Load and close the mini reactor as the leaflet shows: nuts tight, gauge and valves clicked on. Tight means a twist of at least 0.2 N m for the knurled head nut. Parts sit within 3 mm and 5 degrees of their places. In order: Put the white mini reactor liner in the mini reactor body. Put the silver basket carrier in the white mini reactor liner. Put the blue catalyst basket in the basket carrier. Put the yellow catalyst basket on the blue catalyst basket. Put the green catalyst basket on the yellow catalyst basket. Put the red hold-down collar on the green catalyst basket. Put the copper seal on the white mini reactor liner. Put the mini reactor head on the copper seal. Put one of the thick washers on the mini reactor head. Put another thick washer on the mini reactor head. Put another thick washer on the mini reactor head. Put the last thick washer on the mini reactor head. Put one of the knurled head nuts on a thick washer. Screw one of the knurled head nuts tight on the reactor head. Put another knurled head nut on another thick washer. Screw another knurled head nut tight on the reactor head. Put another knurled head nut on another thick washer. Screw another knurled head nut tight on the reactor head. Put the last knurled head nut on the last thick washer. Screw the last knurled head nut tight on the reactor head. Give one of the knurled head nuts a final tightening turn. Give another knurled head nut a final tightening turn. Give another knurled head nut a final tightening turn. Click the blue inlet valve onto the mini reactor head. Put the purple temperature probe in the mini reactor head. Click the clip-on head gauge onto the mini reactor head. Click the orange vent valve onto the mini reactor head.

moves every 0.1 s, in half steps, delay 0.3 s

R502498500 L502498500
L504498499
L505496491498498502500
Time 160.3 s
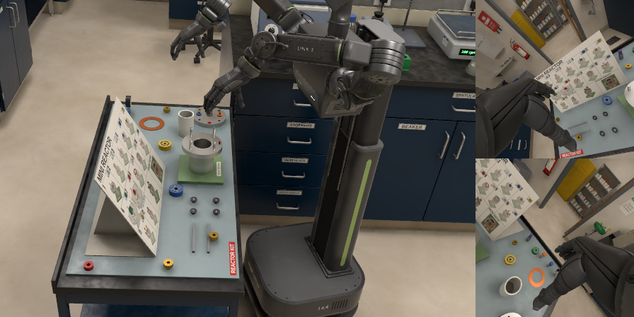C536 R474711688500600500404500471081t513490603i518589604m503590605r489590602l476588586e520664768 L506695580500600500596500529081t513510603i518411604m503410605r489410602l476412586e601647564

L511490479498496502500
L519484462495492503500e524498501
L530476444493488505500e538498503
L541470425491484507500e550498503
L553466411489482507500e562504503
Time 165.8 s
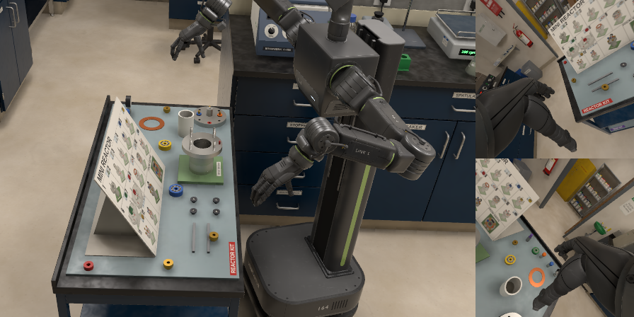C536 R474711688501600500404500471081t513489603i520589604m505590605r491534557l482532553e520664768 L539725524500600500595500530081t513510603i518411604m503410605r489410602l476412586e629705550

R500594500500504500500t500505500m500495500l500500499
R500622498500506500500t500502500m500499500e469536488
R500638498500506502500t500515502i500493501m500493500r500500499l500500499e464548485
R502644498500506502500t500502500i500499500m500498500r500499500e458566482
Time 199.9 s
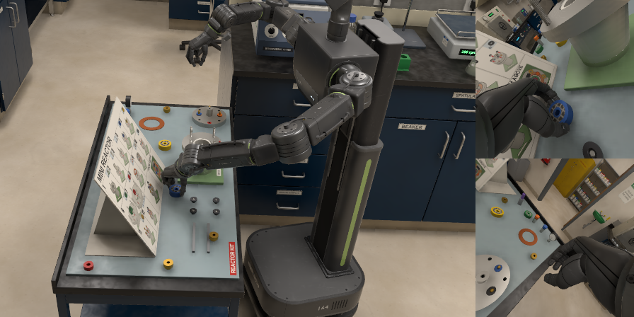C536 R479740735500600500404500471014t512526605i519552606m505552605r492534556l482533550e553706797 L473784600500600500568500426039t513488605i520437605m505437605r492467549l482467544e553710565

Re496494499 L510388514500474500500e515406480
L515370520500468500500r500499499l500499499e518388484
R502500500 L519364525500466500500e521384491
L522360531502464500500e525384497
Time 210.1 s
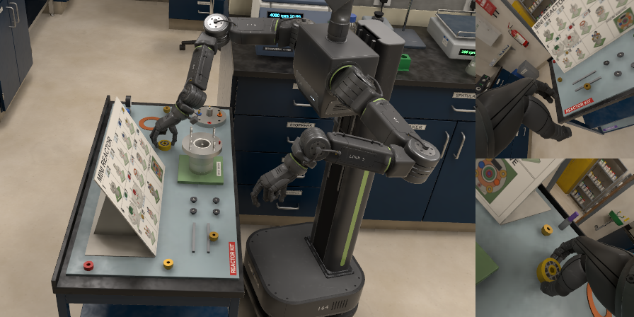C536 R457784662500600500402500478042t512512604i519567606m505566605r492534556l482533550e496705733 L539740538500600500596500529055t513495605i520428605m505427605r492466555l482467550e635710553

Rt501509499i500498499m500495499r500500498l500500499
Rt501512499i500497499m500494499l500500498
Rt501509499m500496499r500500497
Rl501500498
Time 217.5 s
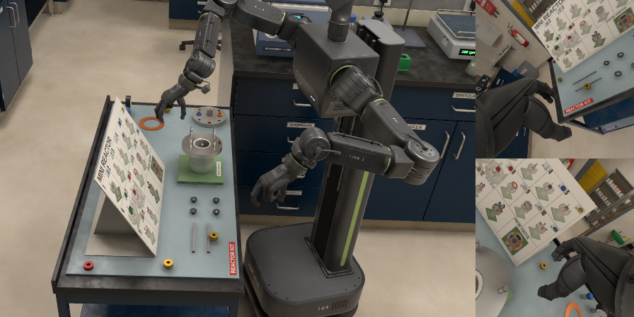C536 R462748646500600500407501464057t512504605i520574605m505574605r492534555l481534549e499675724 L539740538500600500596500529055t513495605i520428605m505427605r492466555l482467550e635710553

R388570565500486502500
R390574563500484502500
R394578562500484502500
R408574554498486502500
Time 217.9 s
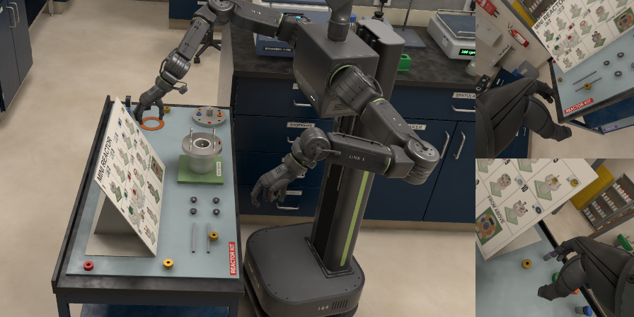C536 R443757656501600500410501456057t512504605i520574605m505574605r492534556l482533550e497684729 L539740538500600500596500529055t513495605i520428605m505427605r492466555l482467550e635710553

R429566545498490502500
R453550530
R477530517500496502500
hold
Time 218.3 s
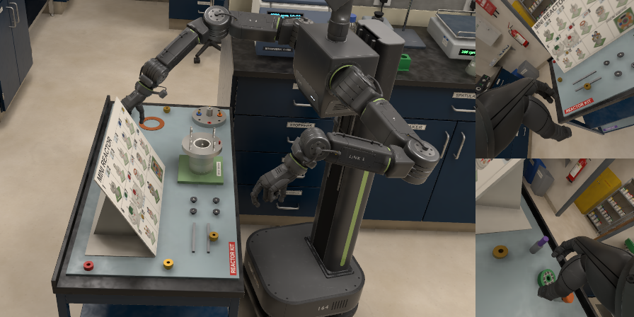C536 R426769666501600501414501448057t512504605i520574605m505574605r492534556l482533550e495698727 L539740538500600500596500529055t513495605i520428605m505427605r492466555l482467550e635710553

R500504502
hold
hold
R504510501
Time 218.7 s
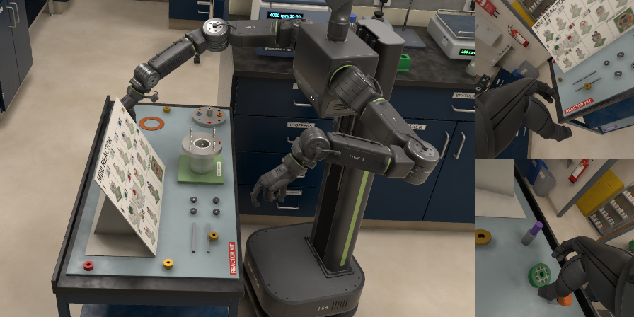C536 R420776670500600500416500446057t512504605i520574605m505574605r492534556l482533550e496706725 L539740538500600500596500529055t513495605i520428605m505427605r492466555l482467550e635710553

R504520499
R504532499
R502536500
R502536502
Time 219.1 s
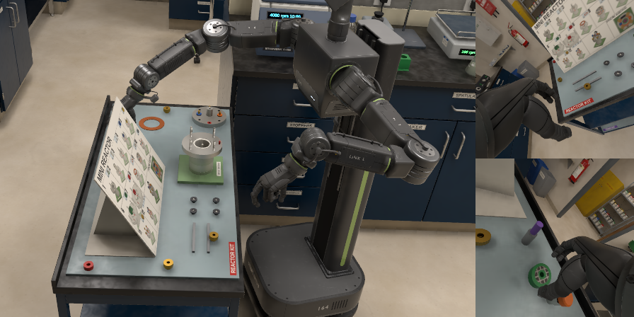C536 R420776669500600500416500446057t512504605i520574605m505574605r492534556l482533550e496706724 L539740538500600500596500529055t513495605i520428605m505427605r492466555l482467550e635710553

R502530502
hold
R504508503
hold
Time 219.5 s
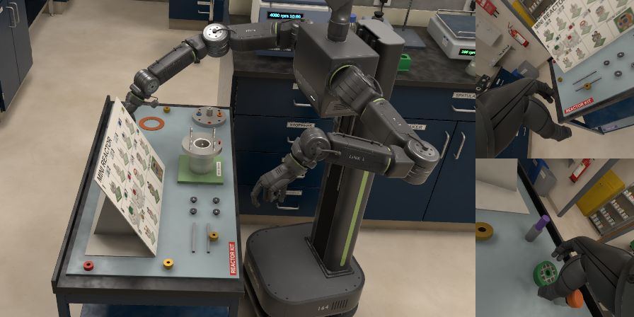C536 R420782669500600500416500446057t512504605i520574605m505574605r492534556l482533550e496710722 L539740538500600500596500529055t513495605i520428605m505427605r492466555l482467550e635710553

Rt500502500i500497500m500497500
Rt500504500i500495500m500495500
Rt500504500i500495500m500495500
Rt500504500i500495500m500495500
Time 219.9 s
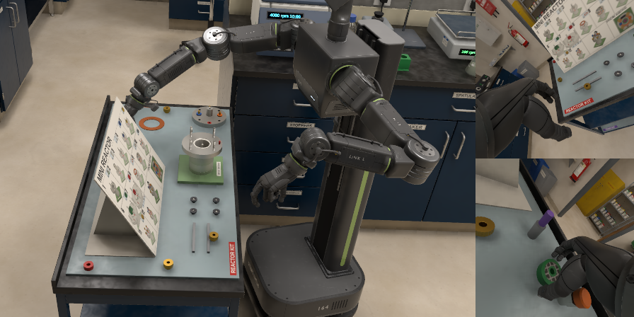C536 R420784669500600500416500446057t512504605i520574605m505574605r492534556l482533550e497712721 L539740538500600500596500529055t513495605i520428605m505427605r492466555l482467550e635710553

Rt500504500i500495500m500495500
Rt500504500i500495500m500495500
Rt500504500i500495500m500495500
Rt500499500i500495500m500495500
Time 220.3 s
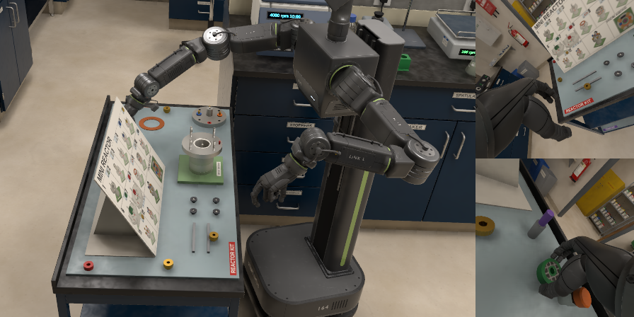C536 R420784669500600500416500446048t512508605i520568605m505569605r492534556l482533550e497712721 L539740538500600500596500529055t513495605i520428605m505427605r492466555l482467550e635710553

Rt500503500i500499500m500499500
Rt501509499i500498499m500499499r500500498l500500499
Rt501512499m500498499l500500498
Rt501511499i500495500m500496499r500500497l501500498
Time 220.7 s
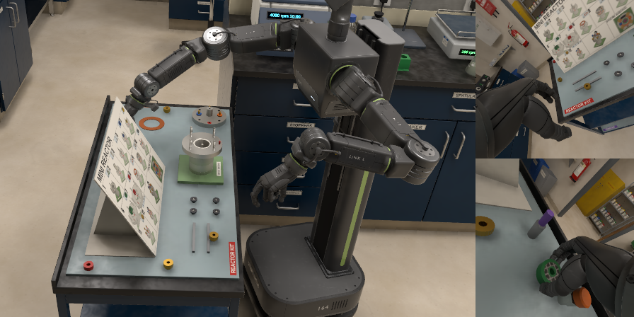C536 R420784669500600500416500446041t512509605i520563605m505563605r492534556l482533550e497712721 L539740538500600500596500529055t513495605i520428605m505427605r492466555l482467550e635710553

Ri499494500m500495499l501500498
Rt500509499r500500498l501500498
Rm500495499r500500498l500500498
hold
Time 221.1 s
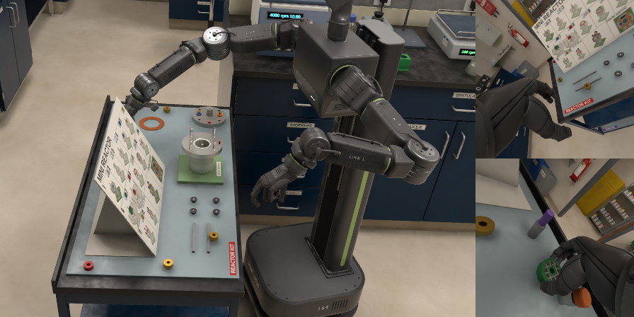C536 R420784669500600500416500446039t513512605i520564605m505565605r492534553l483533548e497712721 L539740538500600500596500529055t513495605i520428605m505427605r492466555l482467550e635710553

Rr500500498l500500498
hold
Rr500500498l500501498
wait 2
R508478497500502500500r500501499l500501499
R519456493500504500500e494450517
R539434479500506500500
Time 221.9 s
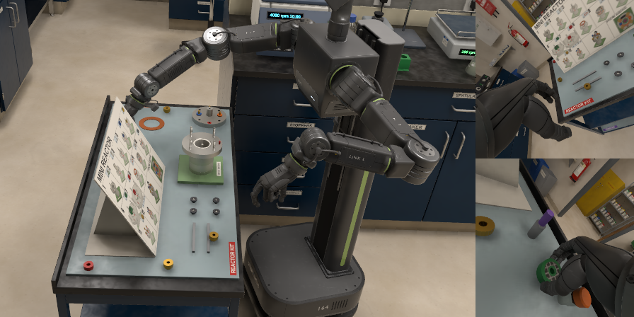C536 R420784669500600500416500446039t512512605i520564606m505564605r492533549l482534543e497712721 L539740538500600500596500529055t513495605i520428605m505427605r492466555l482467550e635710553

R563422470500510500500e493410533
R582416461498512500500r499501499e499416538
R593412455498514500500e502418529
R598412451498514500500
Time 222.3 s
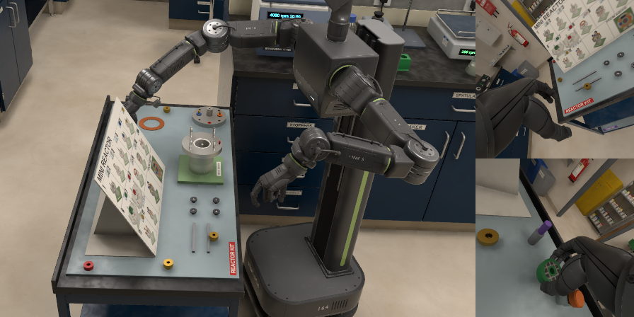C536 R423778667500600500415500447039t512512605i520564606m505564605r492534548l482535543e496706724 L539740538500600500596500529055t513495605i520428605m505427605r492466555l482467550e635710553

R600414449500514500500
R602418448500514500500
R605420446500514500500
R607422442500514498500e509442477
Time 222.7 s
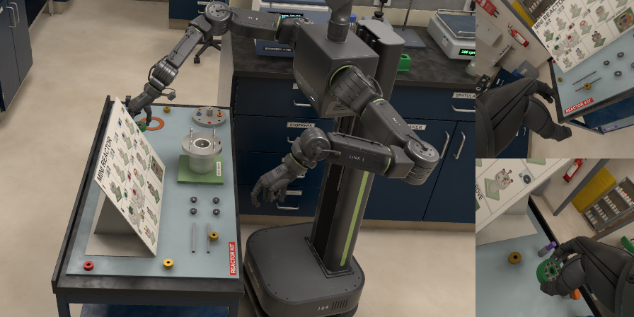C536 R437764659500600500411499454039t512512605i520564606m505564605r491535547l482535543e496692729 L539740538500600500596500529055t513495605i520428605m505427605r492466555l482467550e635711553

R609426443500512498500e511442467
R611432441500512498500e512446459
R613438441500514500500e513450451
R616446439500514500500e514456441
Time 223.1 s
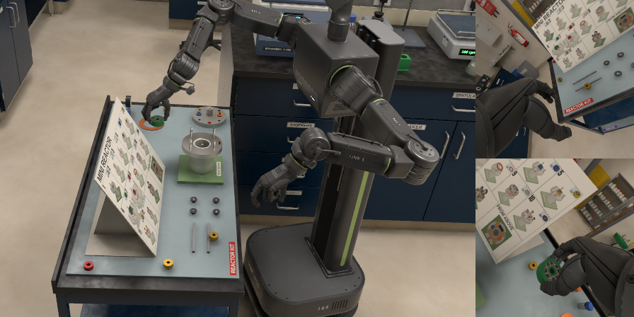C536 R454752650499600500408499461039t512512605i520564606m505564605r491535547l482535543e497682729 L539740538500600500596500529055t513495605i520428605m505427605r492466555l482467550e635710553

R618458440500514500500e518456430
R611480441500512498500e519464424
R600502447500512498500e517480422
R581530459500510498500e510502429
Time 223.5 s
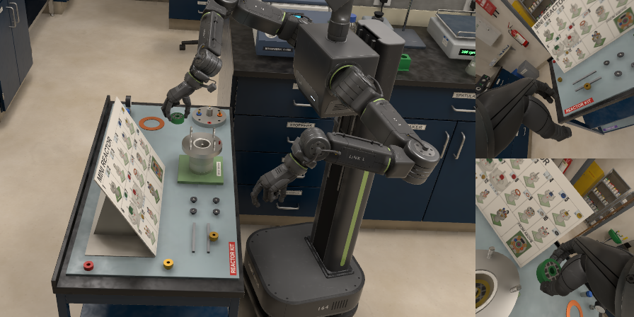C536 R471743641499600500405499468039t512512605i520564606m505564605r491535547l482535543e499674722 L539740538500600500596500529055t513495605i520428605m505427605r492466555l482467550e635710553

R561552468500510500500e505520436
R541562482500508500500
R526562489
R515542496498504500500
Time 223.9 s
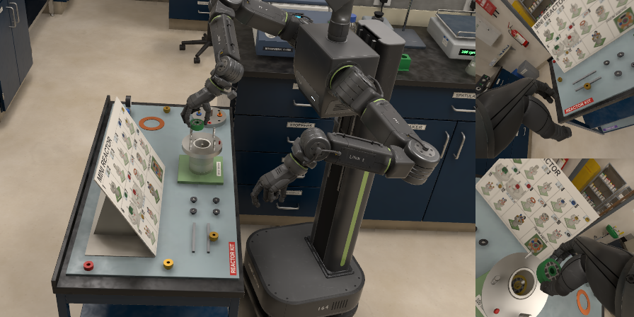C536 R487744632500600500403500474039t512512605i520564606m505564605r491535547l482535543e502669710 L540740538500600500596500529055t513495605i520428605m505427605r492466555l482467550e635710553

hold
hold
R502502502500500500500
hold
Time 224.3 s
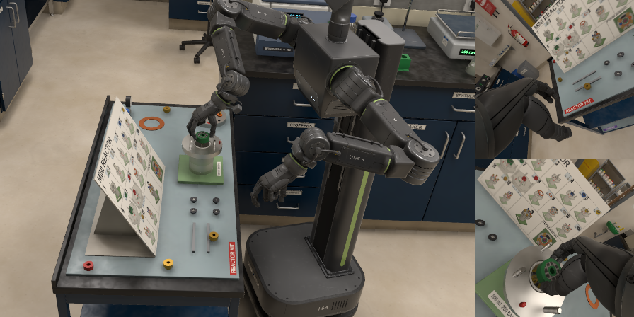C536 R491753630500600500403500478039t512512605i520564606m505564605r491535547l482535543e502674703 L539740538500600500596500529055t513495605i520428605m505427605r492466555l482467550e635710553

hold
R499500504
R499502504
R499508504
R500514502
R500520502
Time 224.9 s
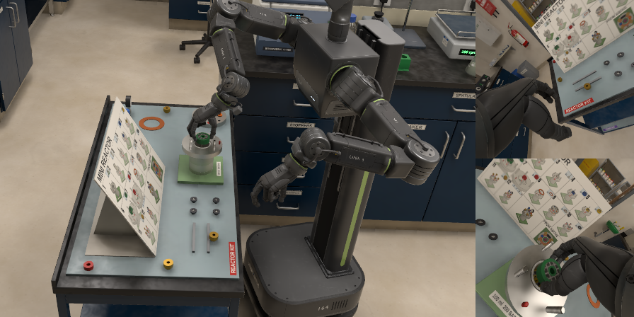C536 R491753630500600500403500478039t512512605i520564606m505564605r491535547l482535543e501675703 L539740538500600500596500529055t513495605i520428605m505427605r492466555l482467550e635710553

R502522502t501507499i500496499m500497499r500501500
Rt500502500i500499500m500499500
Rt500499500i500501500m500501500r500499500
R502502502t500499500i500502500r500499500
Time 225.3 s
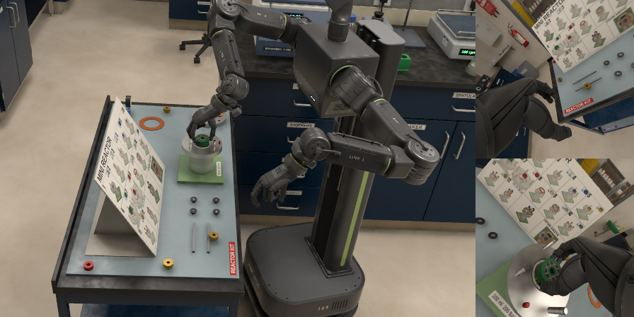C536 R490755630500600500403500478039t512512605i520564606m505564605r491535547l482535543e501677702 L539740538500600500596500529055t513495605i520428605m505427605r492466555l482467550e635710553

Rt500498500i500502500m500502500
Rt500498500i500503500m500503500
Rt500494500i500508500m500506500r500500501l500500501
Rt500493500i500511500m500506500l501498502
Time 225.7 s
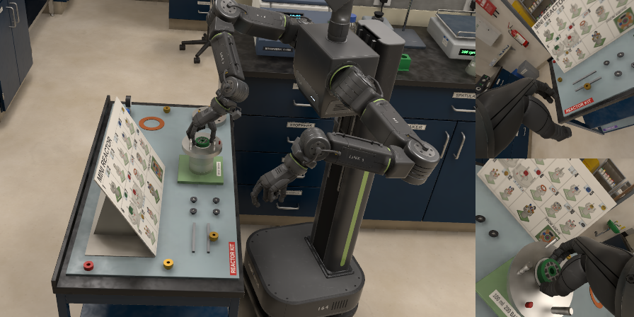C536 R491757630500600500403500478042t512511605i520565606m505565605r491535547l482535543e501678702 L539740538500600500596500529055t513495605i520428605m505427605r492466555l482467550e635710553

Rt500494500i500512500m500505500r500499505l500499503
Rt500499500i500509499r500499503
Rt500502500i500503499r500500502l500499505
Rt500502500i500501500r500500504
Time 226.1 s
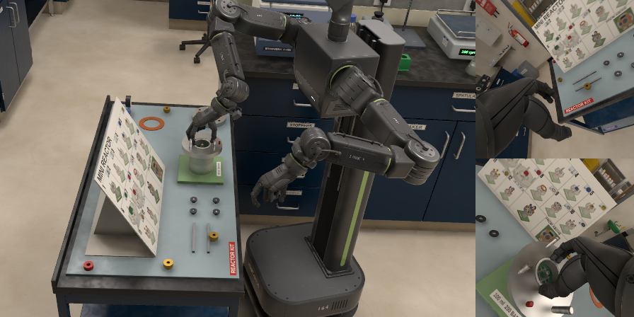C536 R491757630500600500403500478051t512506605i520569606m505570605r492535548l482534544e501678702 L540740538500600500596500529055t513495605i520428605m505427605r492466555l482467550e635710553

Rt501507500i500496501m500498500r500500503
Rt501510500i500494501m500496500r500501499l501501499
Rr500500498
Rt500507500i500496500m500498500r500500498l501500498
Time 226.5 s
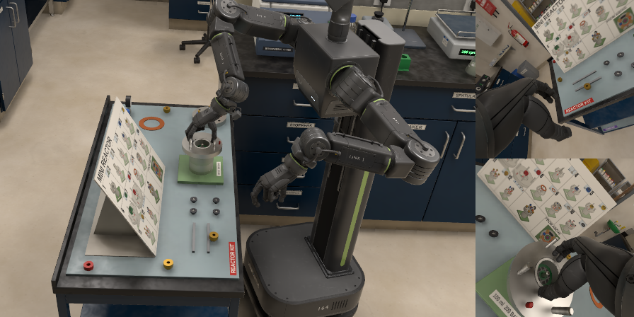C536 R491757630500600500403500478058t512504605i520577605m505572605r492534552l482533549e501678702 L539740538500600500596500529055t513495605i520428605m505427605r492466555l482467550e635710553

Rt500502500i500497500m500501500r500500498l500500498
Rt500499500m500502500
Rt500492500i500501500m500504501r500500504l500499502
Rm500503500
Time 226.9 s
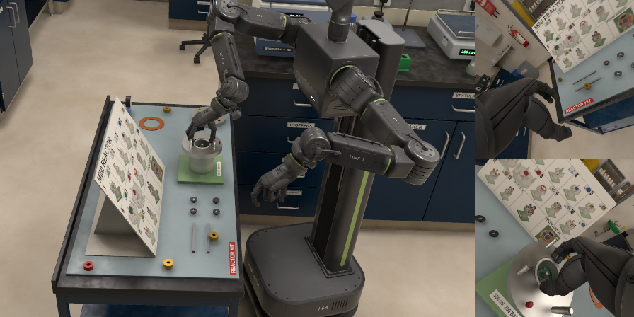C536 R491757630500600500403500478045t513512605i520572606m505568605r492534552l482533548e501678702 L539740538500600500596500529055t513495605i520428605m505427605r492466555l482467550e635710553

Ri500502499m500503500
R501488504t500494500l500500501
R501464508t499493500m500502500e505474509
R499438522i500500501m500501500l500501501
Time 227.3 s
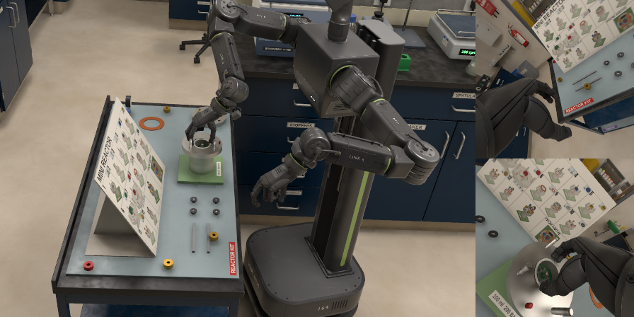C536 R490757630500600500402500478048t513511605i520572606m505571605r492534555l482532549e501678702 L539740538500600500596500529055t513495605i520428605m505427605r492466555l482467550e635710553

R496416540t500499500i500499501
R491410565500498500500t500501500i500499500m500499500
R485412591e507446606
R482422611e513450623
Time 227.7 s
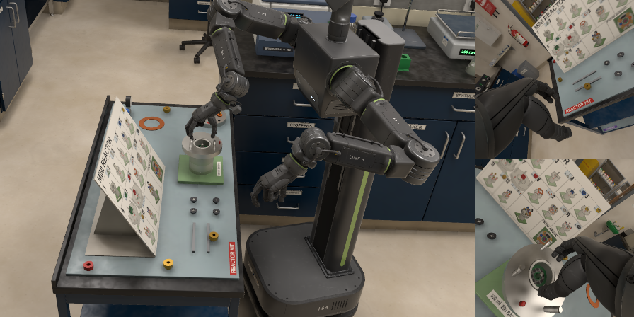C536 R490752631500600500402500478056t512505605i520573605m505573605r492534555l482533550e501675704 L539740538500600500596500529055t513495605i520428605m505427605r492466555l482467550e635710553

R482432625e519460636
R481442633500498500500e526472645
R481450639e533486650
R478456640502498500500e541498653
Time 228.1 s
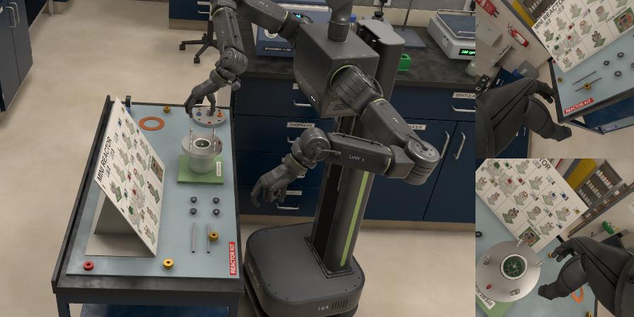C536 R488738645500600499403500477054t512505605i520572605m505573605r492534555l482533550e502666719 L539740538500600500596500529055t513495605i520428605m505427605r492466555l482467550e635710553

R480460643502498498500e549510652
R480466643502498498500e558524649
R480468645e568536647
R478472644502498500500e575550640
